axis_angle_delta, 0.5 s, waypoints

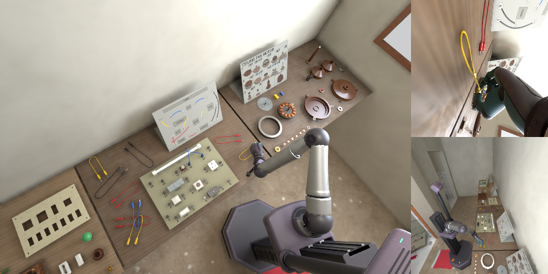R 520 -31 35, 26 -76 -59, 95 32 0, 1, tips 18 34 106, 18 57 108, 7 44 64, -10 42 57, -22 42 52. Base. Camera 186 567 1323, 36 -20 -91, -30 -95 9

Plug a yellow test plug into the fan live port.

position: -0.1 0.0 0.3; gripper: 0.0; thumb: 0.1 0.6 -0.3; index: 0.1 -0.7 -0.3; middle: 0.0 0.1 -0.1; ring: 0.0 0.0 -0.1; little: 0.0 0.0 0.0
